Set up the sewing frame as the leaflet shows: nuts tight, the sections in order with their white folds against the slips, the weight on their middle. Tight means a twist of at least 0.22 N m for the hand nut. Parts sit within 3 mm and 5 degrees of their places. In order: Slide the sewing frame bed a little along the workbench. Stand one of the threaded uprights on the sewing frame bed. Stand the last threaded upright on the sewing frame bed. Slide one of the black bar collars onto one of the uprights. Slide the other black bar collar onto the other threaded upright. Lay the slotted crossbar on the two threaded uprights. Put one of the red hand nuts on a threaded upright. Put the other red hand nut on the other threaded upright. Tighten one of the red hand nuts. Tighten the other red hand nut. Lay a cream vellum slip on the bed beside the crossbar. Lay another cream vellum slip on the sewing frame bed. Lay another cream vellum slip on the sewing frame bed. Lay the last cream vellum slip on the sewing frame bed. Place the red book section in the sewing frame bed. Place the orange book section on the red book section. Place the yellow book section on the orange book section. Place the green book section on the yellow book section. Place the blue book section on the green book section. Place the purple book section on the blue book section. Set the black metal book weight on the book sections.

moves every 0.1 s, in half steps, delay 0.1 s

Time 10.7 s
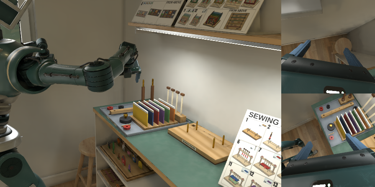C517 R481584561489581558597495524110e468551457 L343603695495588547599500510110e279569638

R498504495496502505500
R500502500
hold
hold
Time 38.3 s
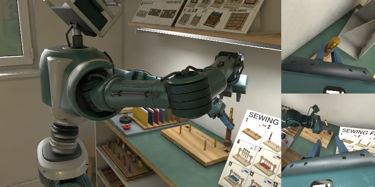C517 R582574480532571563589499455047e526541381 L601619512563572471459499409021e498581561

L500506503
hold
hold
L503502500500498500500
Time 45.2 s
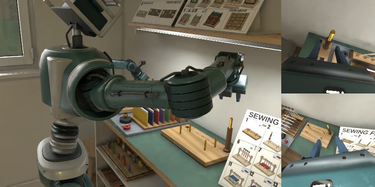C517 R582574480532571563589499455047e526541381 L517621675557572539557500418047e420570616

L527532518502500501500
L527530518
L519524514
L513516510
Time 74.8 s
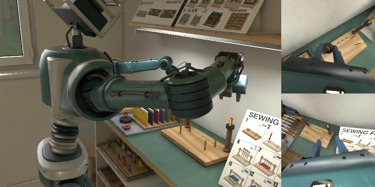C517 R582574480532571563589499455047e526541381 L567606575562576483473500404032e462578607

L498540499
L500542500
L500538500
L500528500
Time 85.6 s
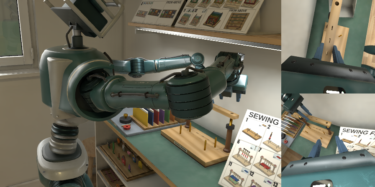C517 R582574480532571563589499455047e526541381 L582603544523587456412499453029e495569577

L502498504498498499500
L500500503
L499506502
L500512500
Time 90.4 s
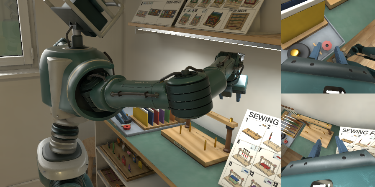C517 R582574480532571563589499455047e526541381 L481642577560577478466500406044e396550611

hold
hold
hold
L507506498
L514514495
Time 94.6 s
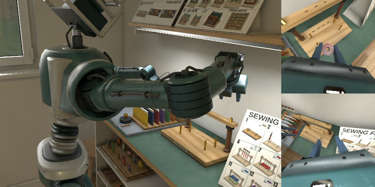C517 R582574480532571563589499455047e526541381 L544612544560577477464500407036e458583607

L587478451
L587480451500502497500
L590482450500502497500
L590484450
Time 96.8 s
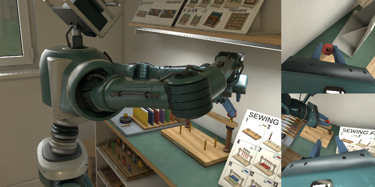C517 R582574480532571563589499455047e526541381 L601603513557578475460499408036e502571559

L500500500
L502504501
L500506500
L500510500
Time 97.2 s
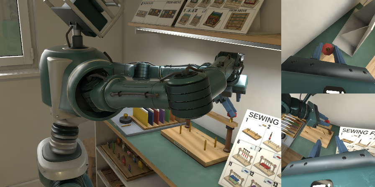C517 R582574480532571563589499455047e526541381 L601603513556579475459500409036e502571558

L500514500
L500516500
L500514500
L500512500
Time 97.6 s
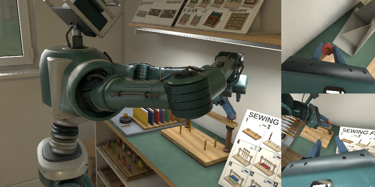C517 R582574480532571563589499455047e526541381 L601606513556579475459499409036e502572558

L500508500
hold
hold
L500506500500500500514
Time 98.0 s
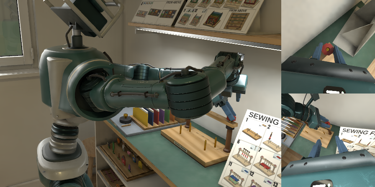C517 R582574480532571563589499455047e526541381 L600607513556579475459500409036e502573558

L502506501500500500511
L502502501
hold
hold
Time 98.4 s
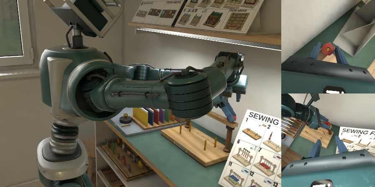C517 R582574480532571563589499455047e526541381 L601608513556579475459500409047e502573558

L500492500
L500486500e502486504
L500482500
L499484502500498500504
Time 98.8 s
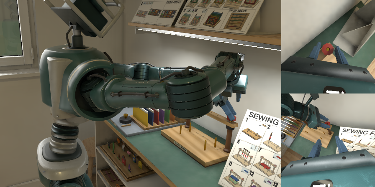C517 R582574480532571563589499455047e526541381 L601606513556579475459500409047e502572558

L491490508499496502500
L482494521498492503500
L461498541496484505500
L442498557494476508500
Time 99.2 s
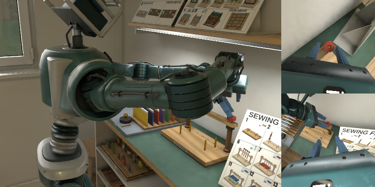C517 R582574480532571563589499455047e526541381 L597604516556580477464498407051e501571562

L430498570493472510500
L423496575494470511500
L422498577493470512500e454504578
L421498578493468512500
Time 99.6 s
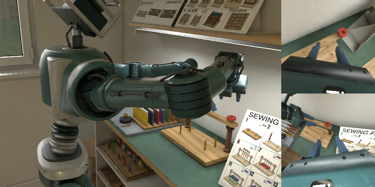C517 R582574480532571563589499455047e526541381 L582603531555582485485492402051e493575579

L421496578493468512500
L421496575492470511500
L421498575492470511500
L422498577493468512500
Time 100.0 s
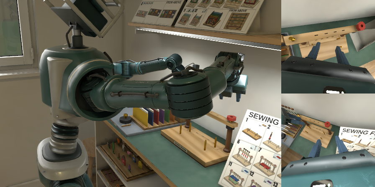C517 R582574480532571563589499455047e526541381 L564602548551586492509486401051e480576594

L422496577493468512500
L421496575493468512500
L419498577493468512500e427490547
L419500577493470512500e426486542
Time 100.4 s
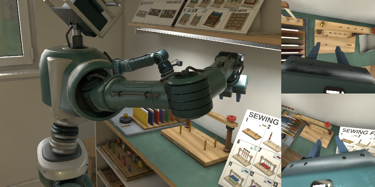C517 R582574480532571563589499455047e526541381 L547601564545589499533482407051e466577605

L421504575493470512500e422490537
L422510574493470512500e422490531
L422516574494468511500
L422522574494468511500
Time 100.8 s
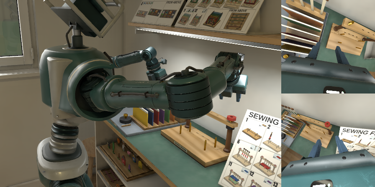C517 R582574480532571563589499455047e526541381 L529602581537593504555481419051e449574613

L423530572493470510500
L423536572493470510500
L425538569494472511500
L424538568494472511500
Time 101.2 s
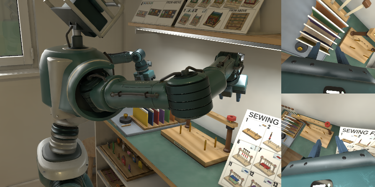C517 R582574480532571563589499455047e526541381 L512609596529595507574482435051e428571617

L424540568494472511500
L425540566493472510500
L427540567493472510500
L428540569494470511500
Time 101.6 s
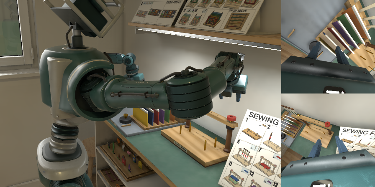C517 R582574480532571563589499455047e526541381 L495618611521598507587485453051e411564616

L428540569494472511500
L425542569494472511500
L425540566493472510500
L427540567493472510500
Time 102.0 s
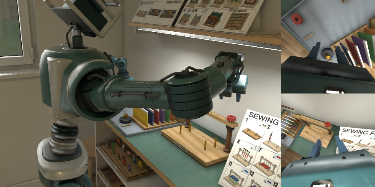C517 R582574480532571563589499455047e526541381 L479627626511599506596490474051e401557613

L428540566496470509500
L426540565496472509500
L430536560496474509500
L439532554496476509500
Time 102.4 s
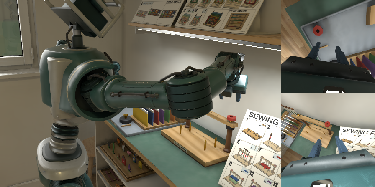C517 R582574480532571563589499455047e526541381 L462636640504600503600496495051e397552611

L455524539495482506500
L475514524498490503500
L489506512
hold
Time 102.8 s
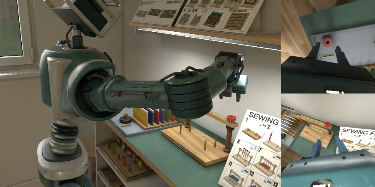C517 R582574480532571563589499455047e526541381 L454640647500600500600500507051e397553611

hold
L498510499
L500522497
L500536497
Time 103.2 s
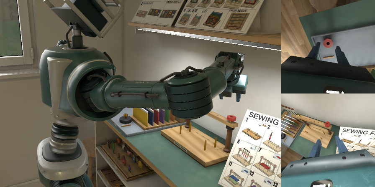C517 R582574480532571563589499455047e526541381 L454642647500600500600500507051e397553611

L500544497
L500540497
L500528500
L502514501
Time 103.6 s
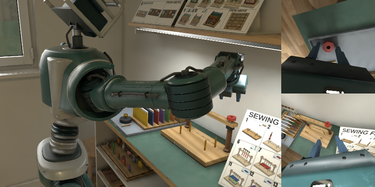C517 R582574480532571563589499455047e526541381 L454650647500600500600500507051e399556612

L500504500
hold
L500498500500498500460
L500498500500498500460
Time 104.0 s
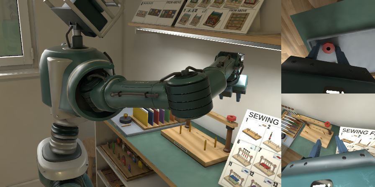C517 R582574480532571563589499455047e526541381 L454651647500600500600500507051e400557613

L500500500500500500460
L500500500500502500461
hold
hold
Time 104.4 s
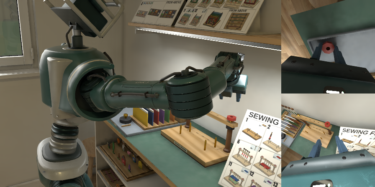C517 R582574480532571563589499455047e526541381 L454651647500600500600500507036e400557613

L500498500
L500488500
L502476501
L502472501
L500474500
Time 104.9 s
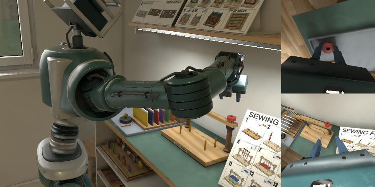C517 R582574480532571563589499455047e526541381 L454649647500600500600500507036e399556612

L500484500
hold
hold
hold
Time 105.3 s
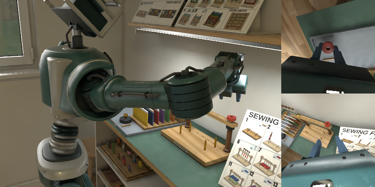C517 R582574480532571563589499455047e526541381 L454645647500600500600500507036e398554612

R493504500497494498500 L510494493500496500500
R480510500492488491500 L522488484500494500500
R464516501482480484500 L540476473500490500500
R453522502471470478500 L558466463500486500500
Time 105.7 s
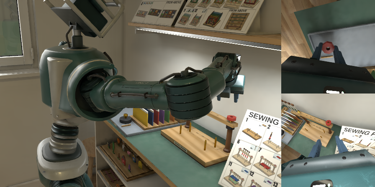C517 R579576480531572562592493461047e525541381 L457643645499600500599501510036e398555612

R445528506463460472500 L572460454500482500500
R444532511459452471500e509480514 L579458449500480500500
R455534516459450474500e518472529 L580456447500480500500
R470536523457448477500e530470543 L578454446500480500500
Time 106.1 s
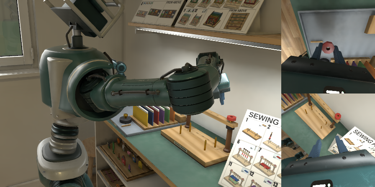C517 R567582482530581550595467497047e526539382 L473634635500600500597500524036e403559614

R490536530459446481500e539470562 L579454449500480500500e554530511
R509536537460444487500 L579456449500480500500
R531536546460442493500 L579456449498480499500
R547534553462440497500 L580458447498480499500
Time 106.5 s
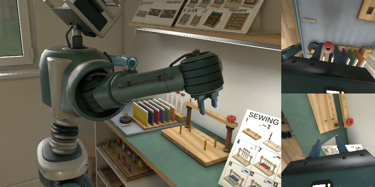C517 R566590489523591534580463546047e534533395 L491624623499600500592500539036e414566616

R562530557466442499500 L581462449500480500500
R571526559468444503500e540508623 L581464449500480500500
R574524558472448507500e532520627 L580466447500480500500
R572522554478454506500e522530624 L576472449500482500500
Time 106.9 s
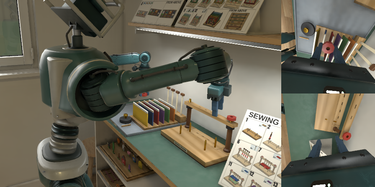C517 R580596501510598516552481583047e544533421 L508615612500600500585500552036e432572616

R563518545482462507500e510534616 L571476453500484500500
R555514537486470505500e502534607 L563480457500484500500
R550510533488474503500e490536606 L563482457500484500500
R539508525490480503500 L571484453500482500500
